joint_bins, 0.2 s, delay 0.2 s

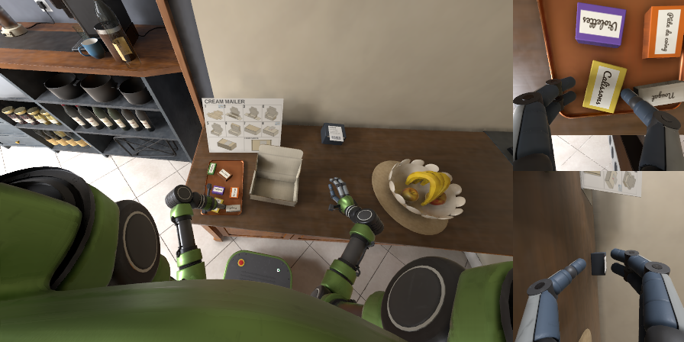R joints 30 -12 104 37 -68 -62, 533 -281 90, 90 41 -12, 11 5 99, 36, tips 0 -27 145, 12 26 147, -12 26 147. L joints 29 -22 120 43 -104 64, 345 266 24, 25 0 -97, 1 -100 0, 65, tips 0 42 145, 12 -41 146, -12 -40 146. Torso joints 679. Base. Camera 98 12 839, 50 9 -86, 18 -98 0

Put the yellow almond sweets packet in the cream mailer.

128 128 128 128 128 128 73 128 128 128 128 128 128 128 128 128 127 127 129 127 129 128 110 128 127 128 128 129 128 128 129 128 128 128 128 128
